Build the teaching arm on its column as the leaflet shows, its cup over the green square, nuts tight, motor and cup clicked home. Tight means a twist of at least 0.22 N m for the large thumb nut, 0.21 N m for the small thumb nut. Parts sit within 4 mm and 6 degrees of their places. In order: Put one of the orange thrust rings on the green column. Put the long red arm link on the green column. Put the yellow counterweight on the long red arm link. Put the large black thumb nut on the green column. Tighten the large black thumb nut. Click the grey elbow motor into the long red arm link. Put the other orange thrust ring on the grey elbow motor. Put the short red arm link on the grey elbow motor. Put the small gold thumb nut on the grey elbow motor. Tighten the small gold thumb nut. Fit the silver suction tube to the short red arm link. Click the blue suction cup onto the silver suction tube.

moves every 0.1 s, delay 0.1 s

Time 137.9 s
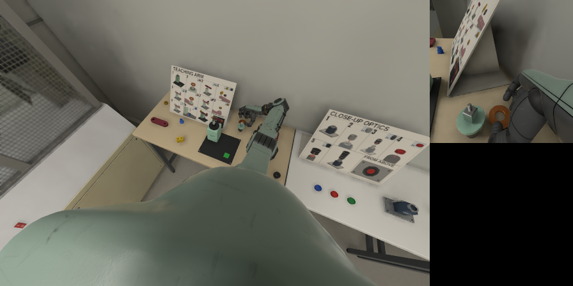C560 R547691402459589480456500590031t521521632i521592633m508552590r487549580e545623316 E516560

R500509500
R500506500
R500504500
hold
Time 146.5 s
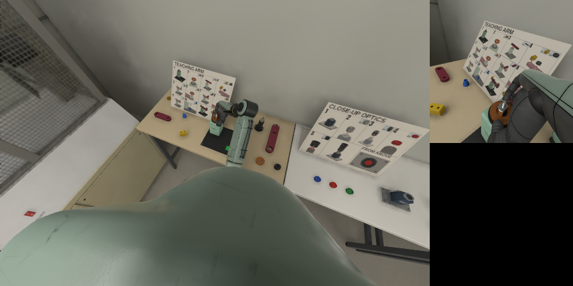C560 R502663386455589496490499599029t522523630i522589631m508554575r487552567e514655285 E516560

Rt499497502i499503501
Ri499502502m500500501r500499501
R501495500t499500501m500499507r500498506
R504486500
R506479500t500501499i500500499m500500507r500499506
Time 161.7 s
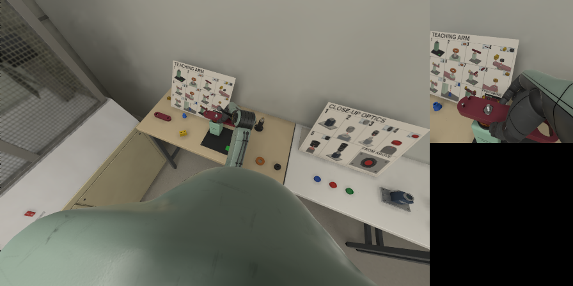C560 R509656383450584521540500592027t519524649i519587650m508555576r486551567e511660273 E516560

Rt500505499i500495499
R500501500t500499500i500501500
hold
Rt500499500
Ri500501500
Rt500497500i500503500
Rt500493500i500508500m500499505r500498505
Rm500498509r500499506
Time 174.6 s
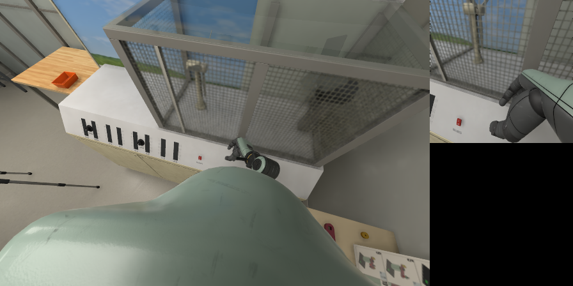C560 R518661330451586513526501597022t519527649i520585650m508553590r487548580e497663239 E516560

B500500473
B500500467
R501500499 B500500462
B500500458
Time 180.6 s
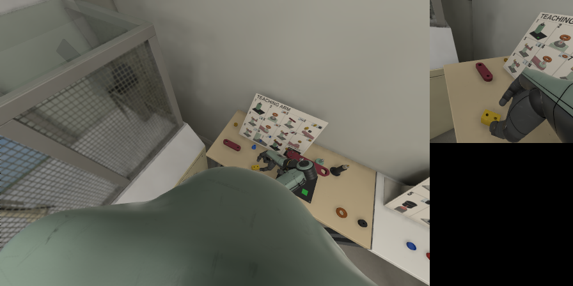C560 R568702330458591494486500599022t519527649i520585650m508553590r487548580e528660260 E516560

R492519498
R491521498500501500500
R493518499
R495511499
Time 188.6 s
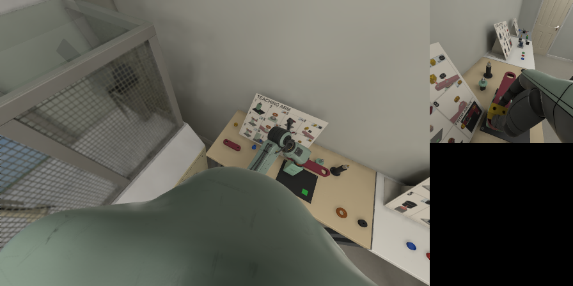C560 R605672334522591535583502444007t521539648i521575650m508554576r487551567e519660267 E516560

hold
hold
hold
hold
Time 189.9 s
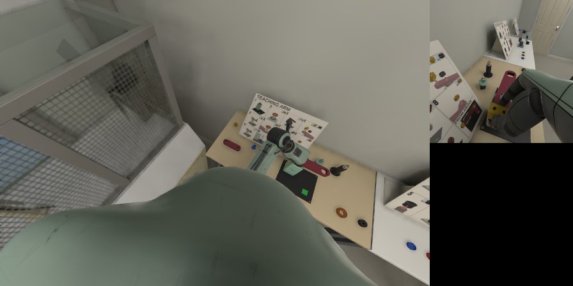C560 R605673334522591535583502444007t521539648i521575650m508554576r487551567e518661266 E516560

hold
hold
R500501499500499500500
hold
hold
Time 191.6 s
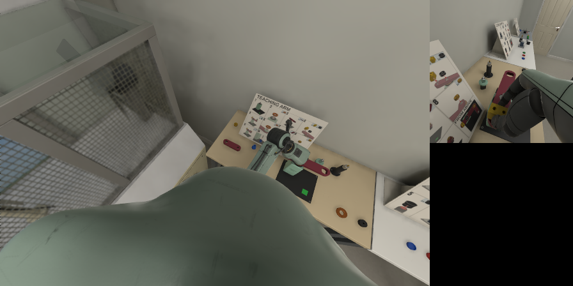C560 R605673334522591535583502444007t521538648i521575650m508554576r487551567e518661266 E516560

hold
Ri500501500
Rt501500500
Rt501497500i500503500
Rt500492500i499507500m500499504r500499504
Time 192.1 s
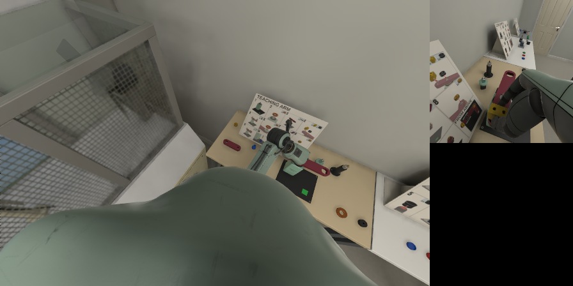C560 R605673334522591535583502444011t520536649i521577650m508554576r487551567e518661266 E516560

Rt499492500m500498508r500499506
Rt499495500i499503500m500498509r500499507
Rt499499500m499500508r500499507
Rm500500503r500499506
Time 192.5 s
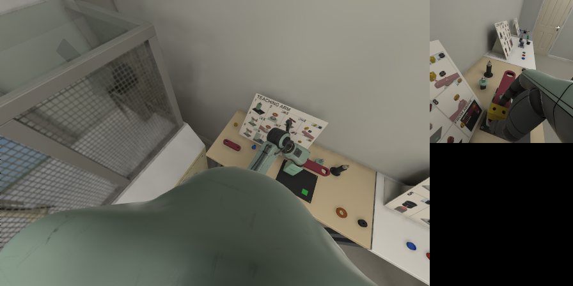C560 R605673334522591535583502444020t520528649i520584650m508552583r487550573e518661266 E516560

R499498499m500500503r500499504
R498489497m500500503r500499502
R498481495
R497479495r500500501
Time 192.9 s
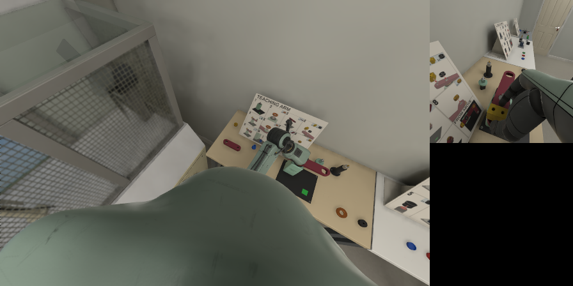C560 R604671333522591535583502445020t519529649i520584650m508552588r487549579e518661266 E516560

R497482496
R499490498
hold
hold
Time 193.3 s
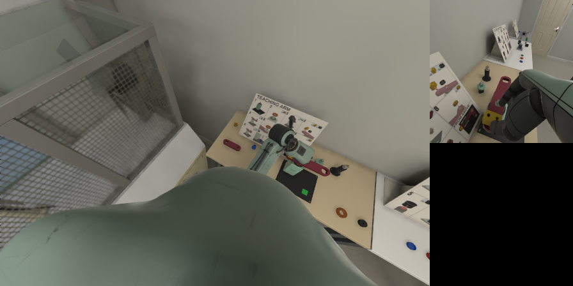C560 R603664331522591536583502444020t519529649i520584650m508552589r487549580e520660268 E516560

hold
E497500
E480500
E451500
E417500
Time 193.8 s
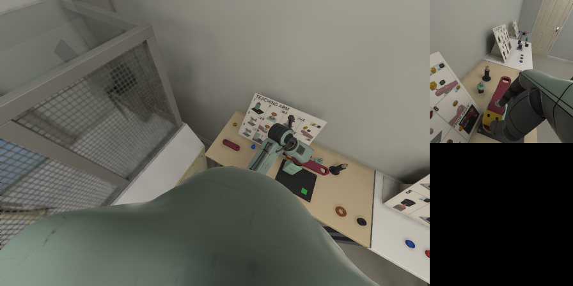C560 R601664334521591536584502446020t519529649i520584650m508552589r487549580e519660268 E514560

E389500
E374500
E374500
E390500
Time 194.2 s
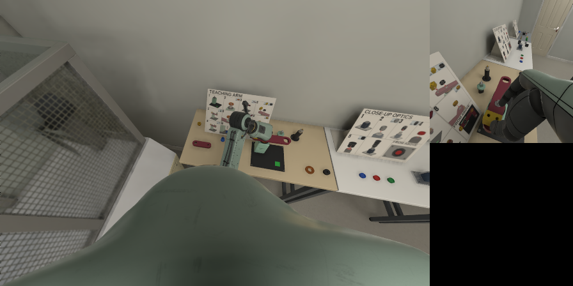C560 R551664366504591541599502486020t519529649i520584650m508552589r487549580e503660273 E490560

E420500
hold
hold
hold
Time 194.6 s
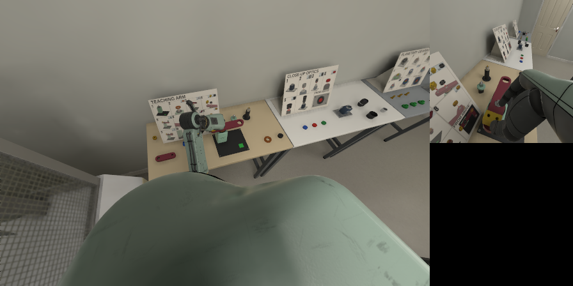C560 R495664376488591540597502525020t519529649i520584650m508552589r487549580e488660271 E467560

hold
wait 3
Ri500501500
Rt500493501i501510502m499502507
Rt500479502i503522502m498511534
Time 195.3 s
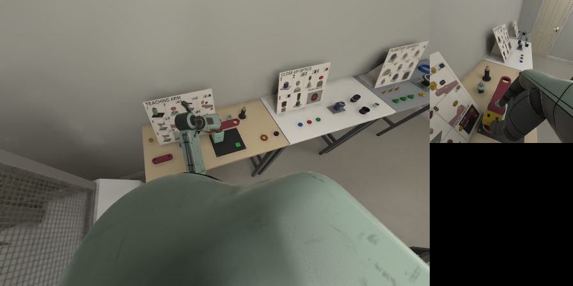C560 R492664376487591540596502528020t519529649i520584650m508552589r487549580e487660271 E466560

Rt500468501i507533500m498543555
Rt500467498i508530497m498569549
Rt500478497i507517498m502561526
Rt500489497i504509498m503530504
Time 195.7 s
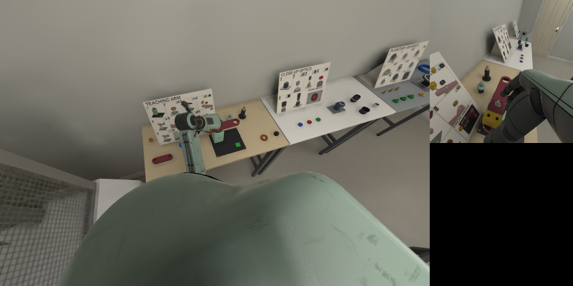C560 R492664376487591540596502528086t519498650i526617651m505590645r487549580e487660271 E466560

Rm502511500
hold
Rm500504500
Rt500506501i500499500m500499499
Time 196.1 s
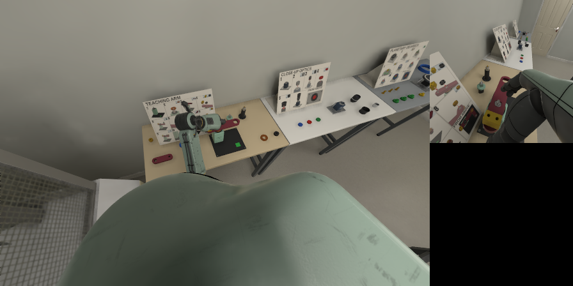C560 R492664376487591540596502528115t519487647i530625649m508624650r487549580e487660271 E466560

R505498500504499501500t500510502i500495501m500494500
R511497500509499503500t500512501i500492501m500491500
R516497499513498504500t500511500i501493499m500490500
R519497500516498505500t500510500i501496498m500489500
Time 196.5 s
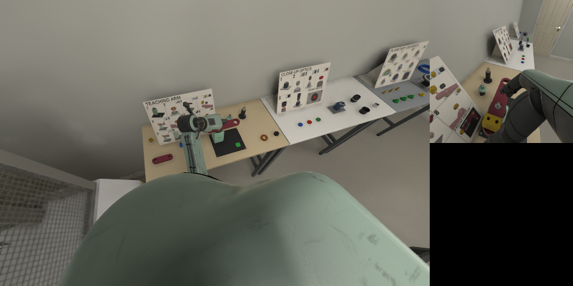C560 R495663376485588545596502529102t519496649i530616652m508620650r487549580e489661267 E466560

R525499501518498506500t500510500m500489500
R531502502518498506500t500511500i500496499m500489500
R537506503514497504500t500511500i500493500m500489500
R541509504510495503500t500510500i500490500m500489500
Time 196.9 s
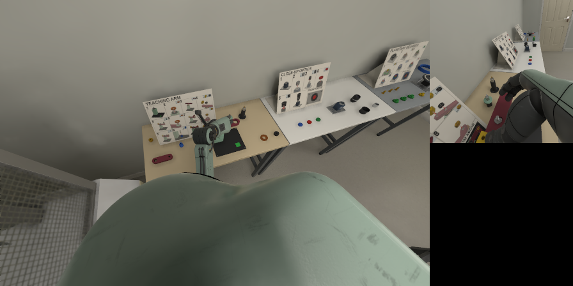C560 R505662378476573564594502533080t519509649i531611650m508606650r487549580e493663252 E466560

R545511506507494502500t500509500i500489500m500489500
R547513507505494502500t500508500i500489500m500490500
R549514507504494501500t500501500i500489500m500495500
R550515507504495501500t500501500i500495500m500496500
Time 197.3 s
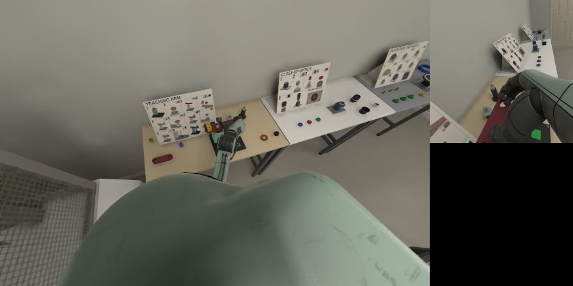C560 R523666381466564569591502542055t519521649i531598650m508592650r487549580e494664249 E466560

R551515507504495501500t500502500i500495500
R551515507504495501500t500502500i500499500
R549514507501495499500t501511498i499494499m500495499r500500497
R544513507496495495500t500500499i500499500m501500500r500499500
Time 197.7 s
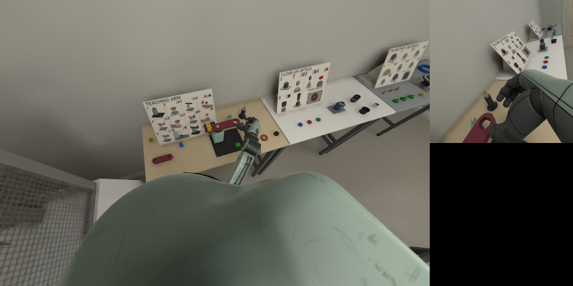C560 R545672384458559569586501550048t519523649i531591650m508588650r487549580e500663256 E466560

R539510507491496492500t500499500i500499500m500501500r500500501
R536509507488496490500
R535508507487496488500
R535508507486496488500
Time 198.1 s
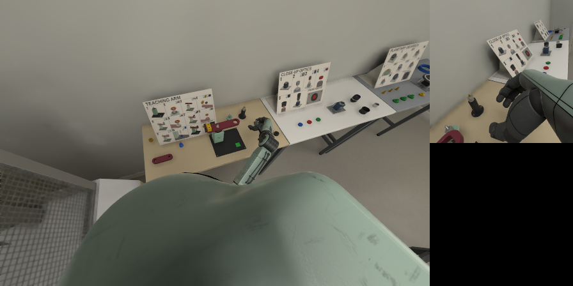C560 R563678386460570559582499557045t519524648i531589650m508588650r487549580e511660267 E466560

R535509508486496488500
R536509508486496488500
R536509508486496488500
R535509508487496488500
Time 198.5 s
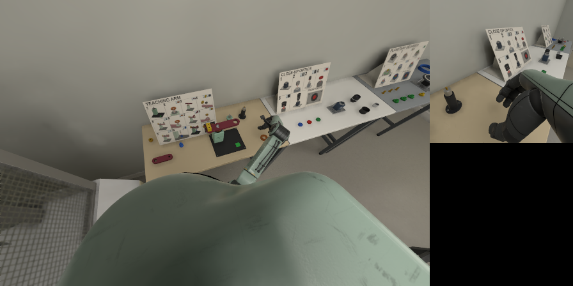C560 R579683389470587540577498563046t519524649i531589650m508588650r487549580e522653279 E466560

R535510508487496488500
R535510508487496488500
R534509508487496488500
R533510508487496488500
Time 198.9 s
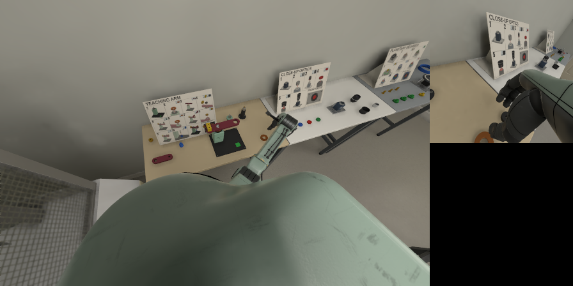C560 R596688391484597519572498569046t519524649i531589650m508588650r487549580e532644291 E466560

R529509507489497489500
R522506506492497491500
R514504504495498494500
hold
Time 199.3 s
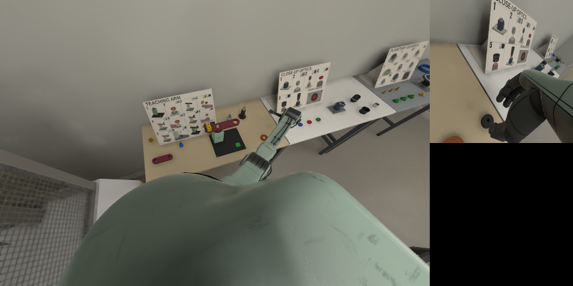C560 R610692394498600502568500573046t519524649i531589650m508588650r487549580e539633301 E466560

hold
hold
hold
R500503500
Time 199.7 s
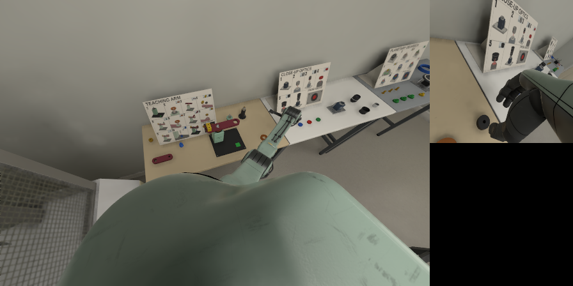C560 R611692394500600500568500574046t519524649i531589650m508588650r487549580e540632302 E466560

R500509500e500508501
R500517500e500517500
R500522500e500521500
R500520500e500520500
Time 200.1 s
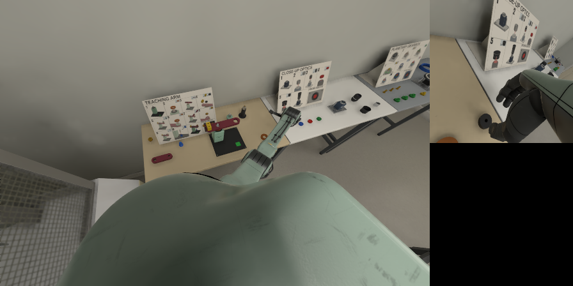C560 R611693394500600500568500574046t519524649i531589650m508588650r487549580e540632302 E466560

R500515500e500519500
Re500511500
hold
hold
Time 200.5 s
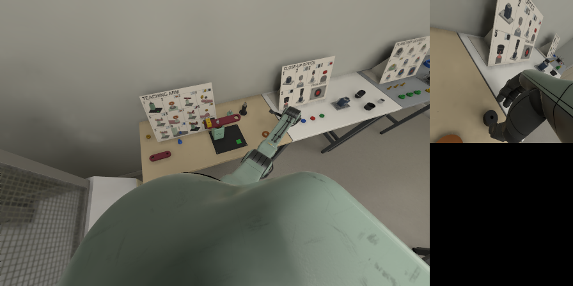C560 R611692394500600500568500574046t519524649i531589650m508588650r487549580e540632302 E466560

R499501499499500500500
hold
R500502500
R500510500
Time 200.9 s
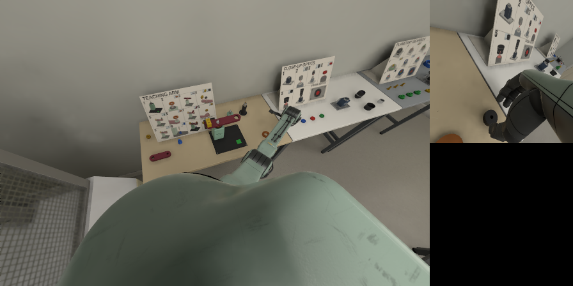C560 R611692394500600500568500574046t519524649i531589650m508588650r487549580e540632302 E466560

R501518499
R501521499
R500519500
R500512500
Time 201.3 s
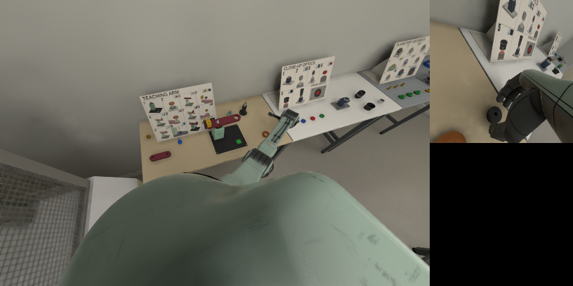C560 R611699394500600499568501574046t519524649i531589650m508588650r487549580e541631303 E466560

hold
hold
Rt500501500i500499500m500499500
R499500500t500505500i500495500m500496500
Rm500495500
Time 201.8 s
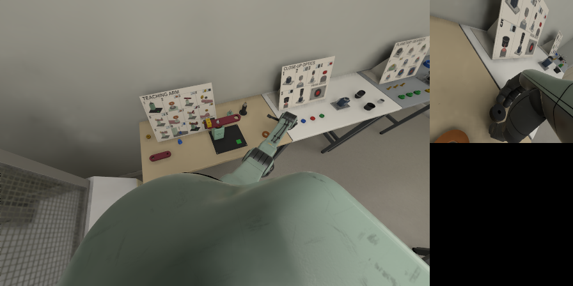C560 R611702394500600500568500574046t519524649i531589650m508588650r487549580e541630303 E466560

Rt500504500i500495500
Rt500504500i500495500m500495500
Ri500495500m500496500
Rt500504500i500495500m500495500
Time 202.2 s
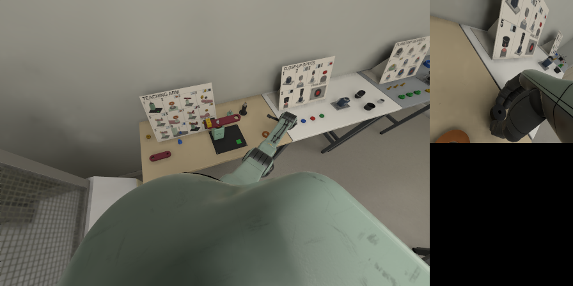C560 R611702394500600500568500574035t520529649i531582650m508583650r487549580e541630303 E466560

Rt500504500i500495500m500495500
Rt500499500i500501500m500495500
Rt500504499i500498499m500499499r500500499
Rt501510498i499496499m500498499r500500496
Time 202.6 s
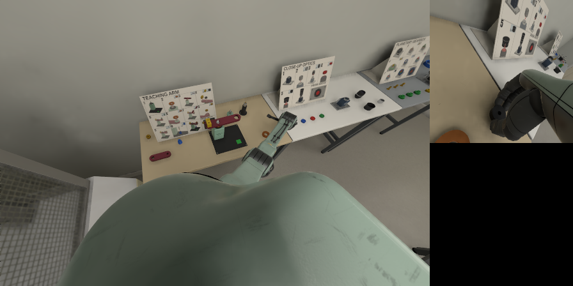C560 R611702394500600500568500574030t520529649i531579650m508578650r487549580e541630303 E466560

Rt501512498i499495499
Rm500497499r500500496
Rt500510498i500494499m500495498r500500497
Rr500500497
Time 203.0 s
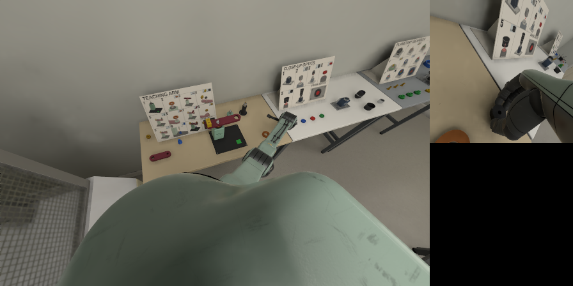C560 R611702394500600500568500574028t520532649i531579650m508579650r487549576e541630303 E466560

Rr500500497
Ri499494498r500501497
R500499500
R498490500500499500500r500501497
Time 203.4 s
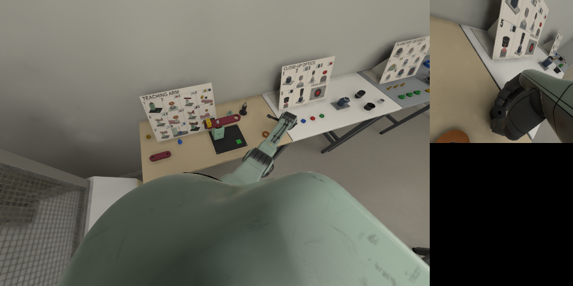C560 R611702394500600500568500574027t520532649i531578650m508579650r487549572e541630303 E466560

R495479500500498500500t501511498r500501497
R485474499500492500500t501512497m500495498r500501497
R475475498500486500500t501513497i499493499m500494498r500501498
R469474498500483500500t501514496i499493498
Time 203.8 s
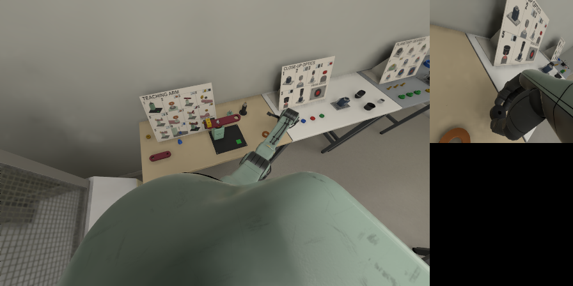C560 R607693394500600500561500579027t520532649i531578650m508578649r487551568e538634300 E466560

R466473499499482501500i499492498r500501499
R465473499499482501500
R465474499500482501500
R463474499500482501500
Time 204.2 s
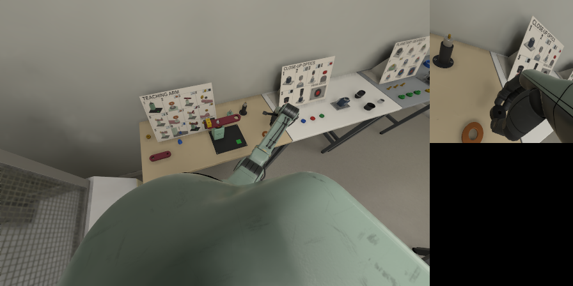C560 R592681393501600500538500592027t520532648i531578650m508579650r487552567e533640296 E466560

R462474498499481501500
R463475498499481501500
R464477499499482501500
R464479499499482501500
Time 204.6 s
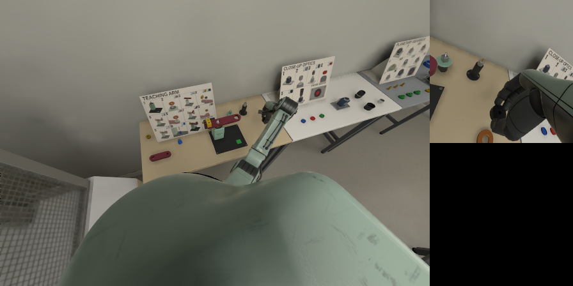C560 R576670392502600500511500599027t520532648i531578650m508579650r487552567e530642295 E466560

R463480498499481502500
R462480498499481502500
R462480499500482501500
R462482499500482501500
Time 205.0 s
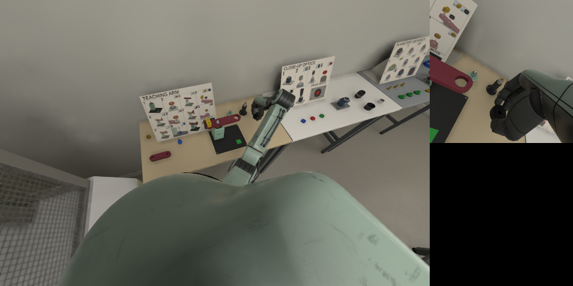C560 R560661391501600500483500599027t520532648i531578650m508579650r487552567e527642297 E466560

R462484499499481501500
R463486499499481501500
R463488499500482501500
R459491498500482501500
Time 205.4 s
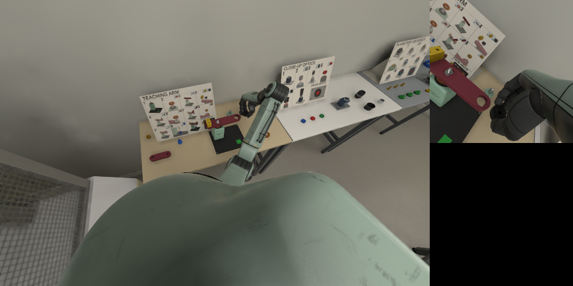C560 R543655391501600500457500590027t520532648i531578650m508579650r487552567e525641300 E466560

R454494498499482501500
R453498498499482501500
R454502498499481501500
R457505498500482501500
